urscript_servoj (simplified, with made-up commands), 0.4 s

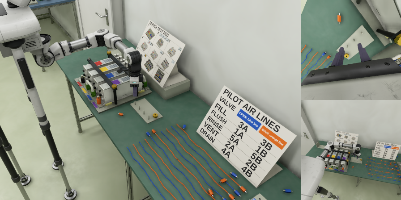R joints 2 96 85 90 84 95 118, 616 -403 153, 0 1 -100, 51 86 0, 42. Torso joints 670. Base. Camera 53 -1466 1082, 41 65 -64, 85 -53 1
servoj([0.0272, 1.6776, 1.4855, 1.5765, 1.4589, 1.6618, 2.0651])
rq_move(158)
set_torso([0.670])
set_base([0.000, 0.000, 0.0000])

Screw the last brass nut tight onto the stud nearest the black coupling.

servoj([0.2832, 1.6307, 1.5765, 1.1184, 1.5145, 1.5946, 1.6594])
